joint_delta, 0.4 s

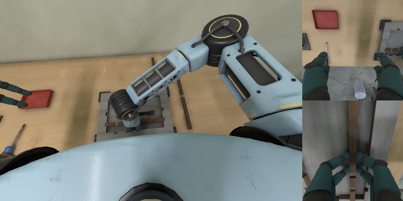R joints 89 0 -111 115 -100 72 116, 241 59 32, 0 -1 -100, -100 -1 0, 10, tips 19 -12 131, 19 14 131, -19 13 131, -19 -13 130. L joints 34 136 -32 129 126 -76 98, 286 418 258, 0 0 -100, 0 -100 0, 112, tips 19 66 131, 19 -66 131, -19 -66 131, -19 66 131. Torso joints 678. Base. Head -6 66. Camera 111 -4 555, 40 -4 -91, -10 -100 0

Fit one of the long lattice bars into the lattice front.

R499499499497501500499515t500491500i500508500m500508500r500492500 L499500501499500500500500 B500500500 E501500
